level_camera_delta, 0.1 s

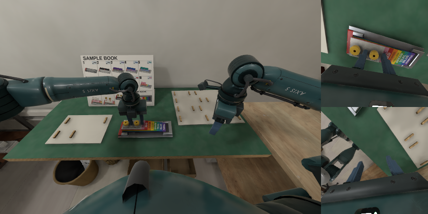R 204 323 251, 0 100 0, 46 0 89, 66. L -114 404 325, 0 100 -1, 100 0 7, 40. Base. Camera 1351, 0 68 73, 100 0 0

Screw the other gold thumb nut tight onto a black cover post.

R500500500 L500491501 B500500500
